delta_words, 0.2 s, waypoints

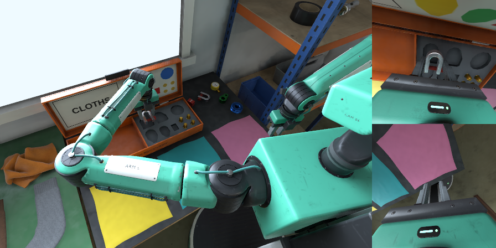R 404 674 478, 0 100 0, 98 0 19, 27. L -134 745 601, 0 100 0, 87 0 49, 46. Base. Camera 842, 5 80 60, 100 -6 0

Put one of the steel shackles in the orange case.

R right 0 L left 10 down 16 tipaway 0 close 7 B500500500
